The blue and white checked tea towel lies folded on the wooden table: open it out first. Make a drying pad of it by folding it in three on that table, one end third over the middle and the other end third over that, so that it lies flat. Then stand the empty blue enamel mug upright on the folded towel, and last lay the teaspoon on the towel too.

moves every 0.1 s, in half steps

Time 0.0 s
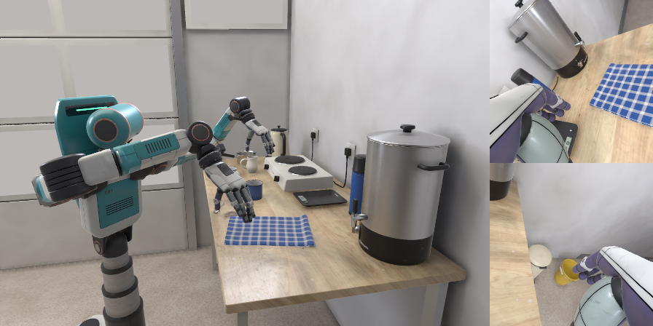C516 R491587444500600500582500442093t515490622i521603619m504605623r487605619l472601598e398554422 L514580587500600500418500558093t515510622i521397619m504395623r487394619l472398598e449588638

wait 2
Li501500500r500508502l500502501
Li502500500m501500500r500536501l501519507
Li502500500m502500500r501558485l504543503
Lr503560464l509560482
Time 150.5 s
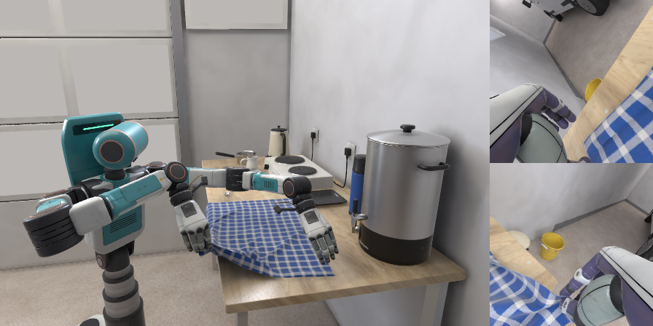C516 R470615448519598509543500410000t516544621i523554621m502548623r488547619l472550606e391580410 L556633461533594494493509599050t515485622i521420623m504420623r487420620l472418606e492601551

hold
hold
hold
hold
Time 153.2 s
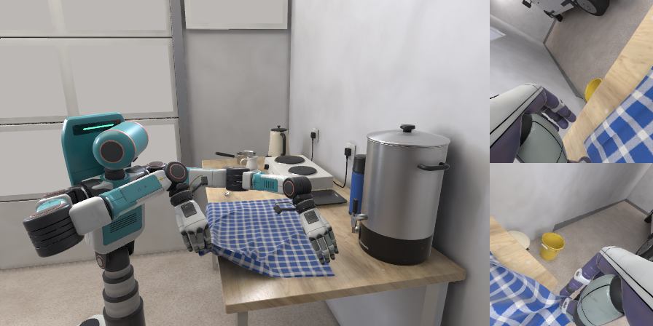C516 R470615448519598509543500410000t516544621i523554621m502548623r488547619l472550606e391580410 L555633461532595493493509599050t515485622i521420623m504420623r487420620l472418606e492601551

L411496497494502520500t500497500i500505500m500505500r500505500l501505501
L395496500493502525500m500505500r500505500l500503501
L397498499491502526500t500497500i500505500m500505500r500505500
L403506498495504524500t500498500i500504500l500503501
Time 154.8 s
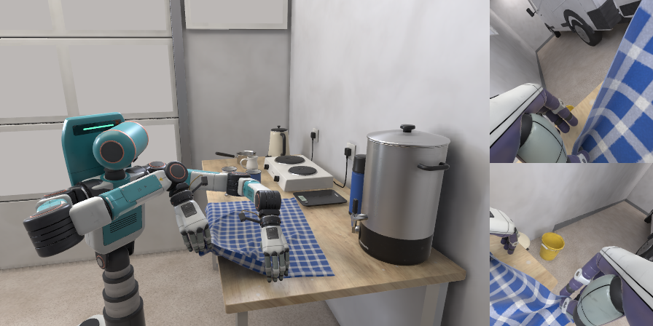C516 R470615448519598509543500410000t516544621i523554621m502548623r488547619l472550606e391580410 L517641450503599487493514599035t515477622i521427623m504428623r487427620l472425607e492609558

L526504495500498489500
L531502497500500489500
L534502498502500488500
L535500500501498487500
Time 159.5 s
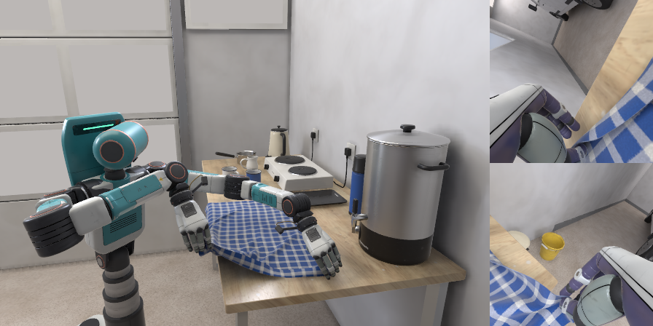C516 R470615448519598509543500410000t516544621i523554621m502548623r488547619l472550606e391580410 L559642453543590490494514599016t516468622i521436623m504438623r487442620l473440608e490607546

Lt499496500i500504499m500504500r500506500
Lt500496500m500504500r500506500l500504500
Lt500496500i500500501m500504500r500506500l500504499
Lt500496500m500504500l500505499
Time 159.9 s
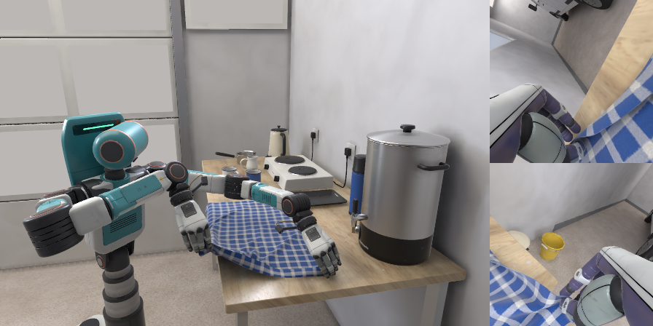C516 R470615448519598509543500410000t516544621i523554621m502548623r488547619l472550606e391580410 L559642453543590490494514599007t515463622i521440622m504443623r487450620l472445607e491607546

Lt500496500i500501500m500504500l500504499
Lt500496500m500504500l500500501
Lt500496500i500504499m500504500l500502500
Lt500496500i500504499m500504500
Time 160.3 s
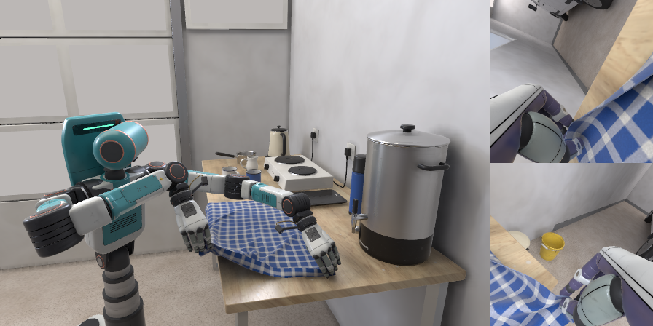C516 R470615448519598509543500410000t516544621i523554621m502548623r488547619l472550606e391580410 L559642453543590490494514599000t515459622i521441622m504447623r487452620l472448607e491607546

Lt500495500m500505500
Lt500494499i500499500m500506499
hold
Lt500498498
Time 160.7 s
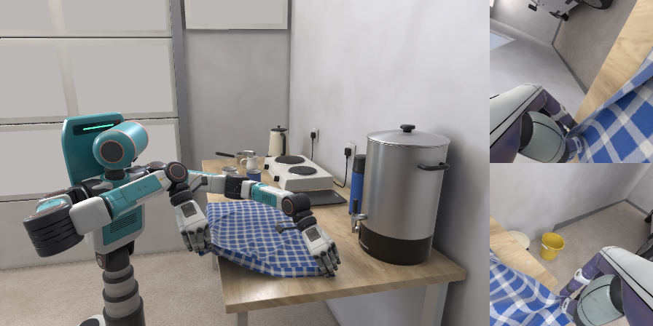C516 R470615448519598509543500410000t516544621i523554621m502548623r488547619l472550606e391580410 L559642453543590490494514599000t515459623i521441622m504449624r487452620l472450606e491607546

Lt500498499i500499501m500504499
Lt500496498i500494501m500504498r500498500l500498500
Lt501484494i500501500m501506497r500497500l500497501
Lt503472486i499510497m502510495
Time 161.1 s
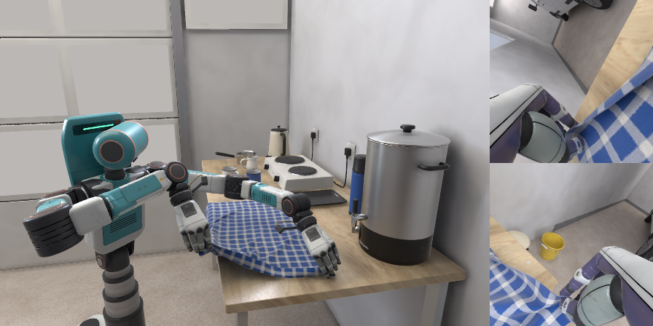C516 R470615448519598509543500410000t516544621i523554621m502548623r488547619l472550606e391580410 L559642453543590490494514599000t516458622i521438623m503449624r487450620l472448607e491607546

Lt505466479i499517494m502513493l500499500
Li499515495r500501500
Lt503470481
Lt502473483
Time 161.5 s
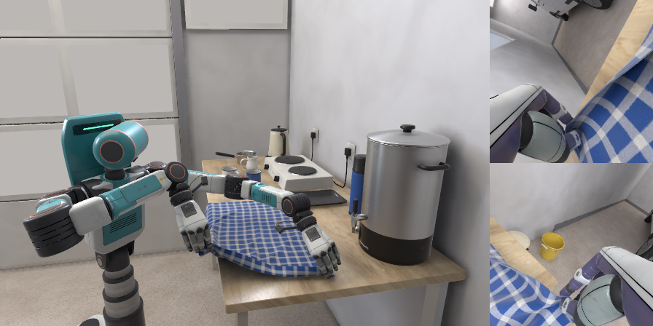C516 R470615448519598509543500410000t516544621i523554621m502548623r488547619l472550606e391580410 L559642453543590490494514599000t519449619i521437623m504454622r487450620l472447607e491607546

hold
hold
hold
hold
hold
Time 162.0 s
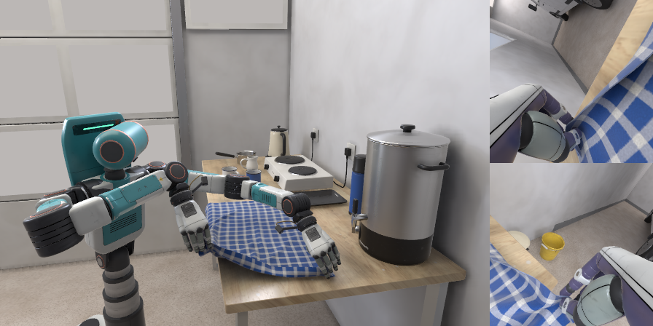C516 R470615448519598509543500410000t516544621i523554621m502548623r488547619l472550606e391580410 L559642453543590490494514599000t519449619i521437623m504455622r487450620l472447607e491607546

hold
hold
hold
hold
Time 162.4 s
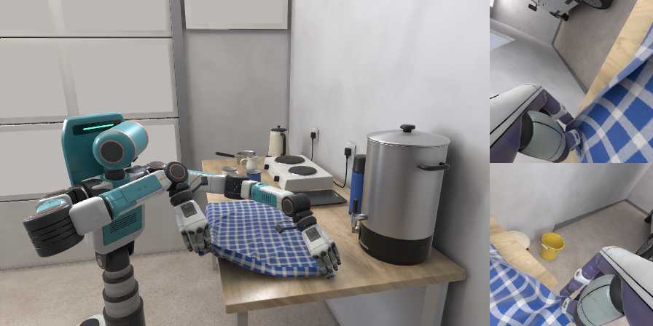C516 R470615448519598509543500410000t516544621i523554621m502548623r488547619l472550606e391580410 L559642453543590490494514599000t519449619i521437623m504455622r487450620l472447607e491607546

hold
hold
hold
hold
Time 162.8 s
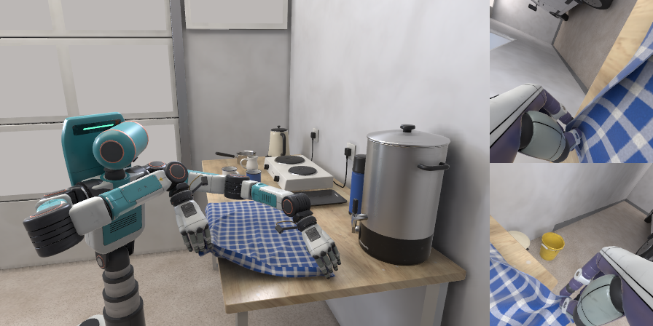C516 R470615448519598509543500410000t516544621i523554621m502548623r488547619l472550606e391580410 L559642453543590490494514599000t519449619i521437623m504455622r487450620l472447607e491607546

hold
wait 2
R501502497 L503498501
R515514489 L519490503497496493500
R529526481499500503500 L537480504494492485500
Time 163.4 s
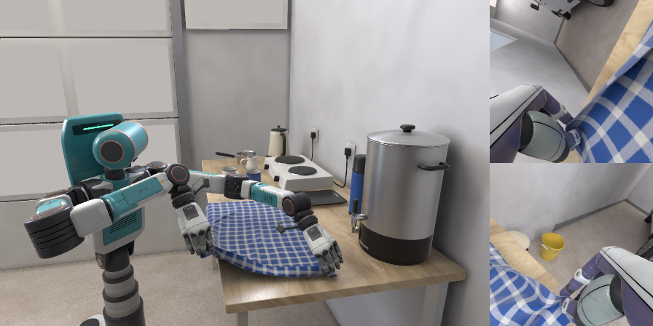C516 R472618447518598509543500410000t516544621i523554621m502548623r488547619l472550606e392581410 L562641453547588490492516598000t519449619i521437623m504455622r487450620l472447607e491607546

R536532478 L546478506492492482500
R539532479498500501500 L546478506492494482500
R539532483498500501500 L546480506492492482500
R542530486 L547482508495492483500
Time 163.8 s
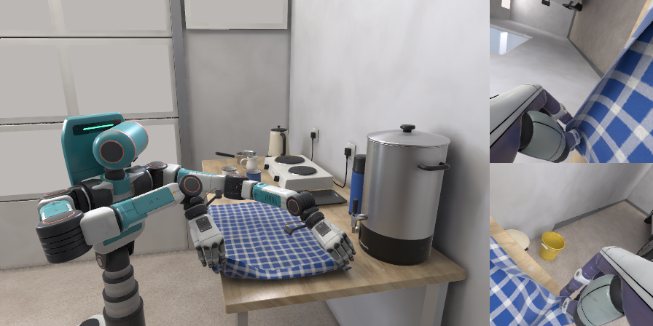C516 R481625443517598508543500410000t516544621i523554621m502548623r488547619l472550606e396585411 L573636455559580488489522597000t519449619i521437623m504455622r487450620l472447607e490607545

R544530492e526512515 L550486511495494485500
R547528493500500500500e527510517 L550486509495494485500
R547528493498500501500e530514520 L549486507495494485500
R543528492e528514518 L545486509495494485500
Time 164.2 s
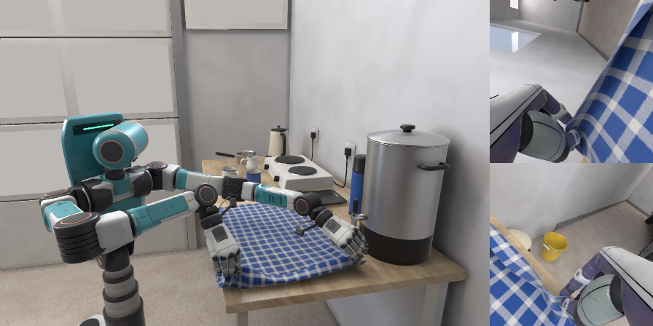C516 R492632441515599507543500410000t516544621i523554621m502548623r488547619l472550606e402588415 L585633457568572488488527596000t519449619i521437623m504455621r487450620l472447607e489606539

R524516496500500500500 L527494508498494490500
L510498502
L500496500499500498500
hold
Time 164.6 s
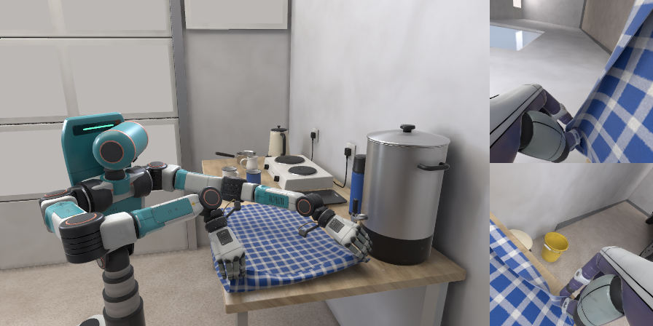C516 R494633440516598508543500410000t516544621i523554621m502548623r488547619l472550606e404589417 L587632457570570489487528595000t519449619i521437623m504455621r487450620l472447607e488606536

hold
hold
hold
hold
hold
R498498501
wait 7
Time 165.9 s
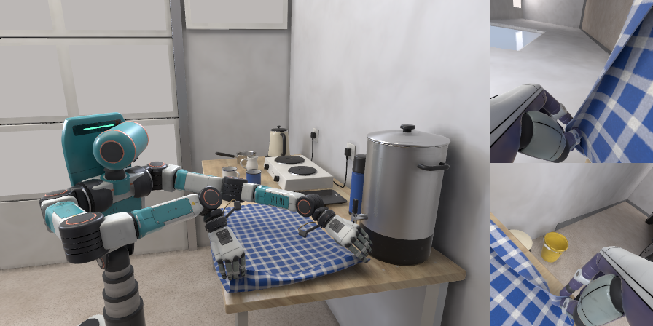C516 R494633440516598508543500410000t516544621i523554621m502548623r488547619l472550606e404589416 L587633458570570489487528595000t519449619i521437623m504455621r487450620l472447607e488606536

R490464502503498501500 L492466517502500504500
R479430507506498504500 L482434534502502506500e521466567
R468420522506496504500 L471420550502500506500
R466430537506494504500 L465430555501498508500
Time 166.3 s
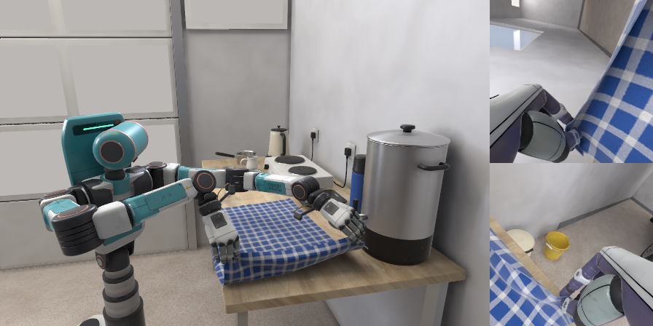C516 R488619444513598512546504411000t516544621i523554621m502548623r488547619l472550606e402584416 L582620465568573490486526596000t519449619i521437623m504455621r487450620l472447607e491601548

R463440546507494506500 L462438558502498510500
R460446559505494507500 L460442563502498510500
R464458577504496505500e509460520 L464452577500498509500
R470472587503498503500e514444531 L469466590496500511500
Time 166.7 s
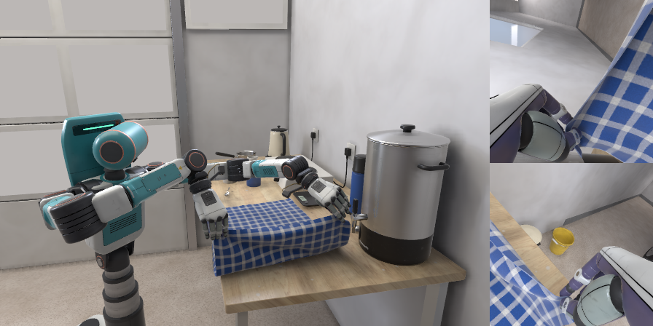C516 R480609458509598516548509413000t516544621i523554621m502548623r488547619l472550606e402577418 L574609480563577491483525595000t519449619i521437623m504455621r487450620l472447607e492596567

R477488593501498502500e520454535 L476482600494500511500
R481498596501496502500e522454541 L479492603494500511500
R483512597e528464544 L483508601492502512500
R486520598500498500500e534468553 L486518602490502511500
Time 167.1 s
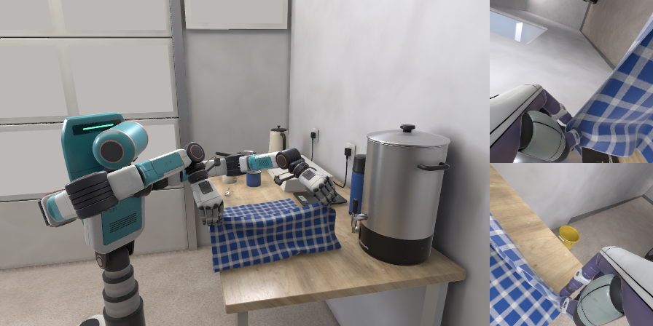C516 R476610479508598516550510414000t516545621i523554621m502548623r488547619l472550606e407567427 L569609502557581486481529594000t519449619i521437623m504455621r487450620l472447607e489597588

R489530594497498499500e534470557 L489530601489502509500
R490534587497498497500e535482555 L491534594489502509500
R490540576498498496500 L491540585491500510500
R491544569498498496500 L491548576491500510500
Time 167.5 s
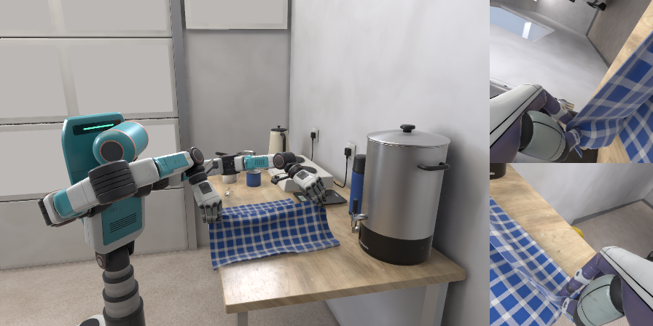C516 R473618497511598514551507414000t516545621i523554621m502548623r488547619l472550606e415563439 L566617521551583479480535591000t519449619i521437623m504455621r487450620l472447607e481601605

R489548566496498495500 L493552569490500511500
R490548561496498495500 L494550566491500508500
R492544552497498497500e533526540 L492544558492502508500
R492538543e528526534 L492542547493502505500
